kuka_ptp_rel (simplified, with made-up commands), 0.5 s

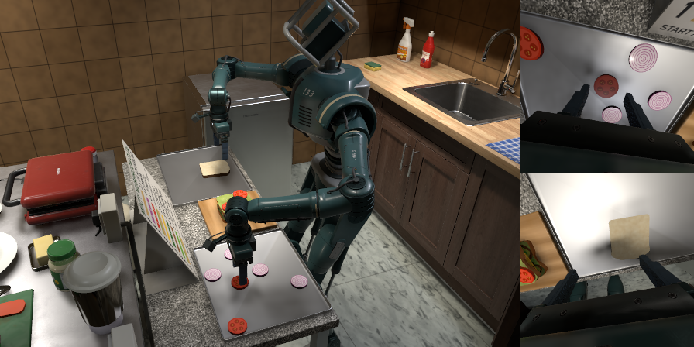R joints 89 39 -91 115 -91 89 71, 392 -119 132, 0 0 -100, 10 -100 0, 110. L joints 62 72 -71 91 -98 82 -159, 440 447 46, 0 0 -100, 5 -100 0, 62. Torso joints 454. Base. Camera 601 1332 915, -21 -83 -52, -97 24 0

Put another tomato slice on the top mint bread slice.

L: PTP_REL {A1 -2.51, A2 -1.16, A3 -1.07, A4 -1.55, A5 -1.12, A6 -3.55, A7 -0.58}
